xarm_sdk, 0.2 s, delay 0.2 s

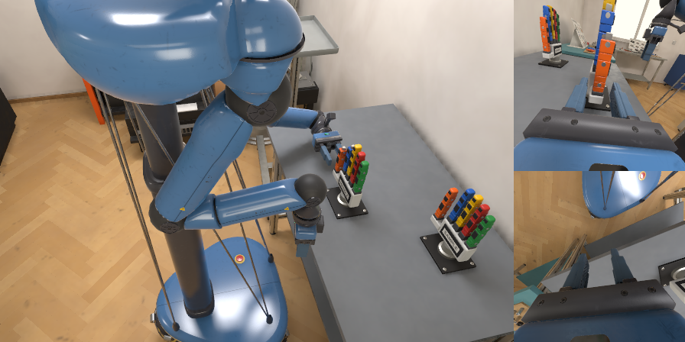R 200 -231 926, 0 0 -100, 26 97 0, 42. L 429 91 895, -1 -100 0, -100 1 0, 42. Base. Camera -39 -733 1770, 15 68 -72, 98 -22 1
right.set_servo_cartesian([199.7, -230.7, 926.5, -179.9, 0.1, 165.1])
right.set_gripper_position(380)
left.set_servo_cartesian([429.2, 91.0, 895.5, -106.0, -89.7, -164.4])
left.set_gripper_position(384)
base.move(0.0, 0.0, 0.0)

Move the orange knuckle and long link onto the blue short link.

left.set_servo_cartesian([429.2, 82.0, 895.2, -105.9, -89.7, -164.4])
base.move(0.1, -0.1, 0.0)
